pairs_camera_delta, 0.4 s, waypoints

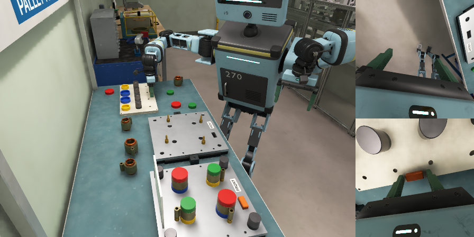R -163 -159 1474, 0 84 55, -19 -54 82, 58. L 448 -61 931, 0 84 55, -83 -30 46, 110. Base. Camera 1589, 0 -84 -55

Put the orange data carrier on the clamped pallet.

R: position x=+0 y=+2 z=+1 rotation rx=-0.1 ry=+0.0 rz=+0.0 grip=-40 | L: position x=+0 y=+0 z=+0 | base forward=+0 left=+0 turn_left=+0.0
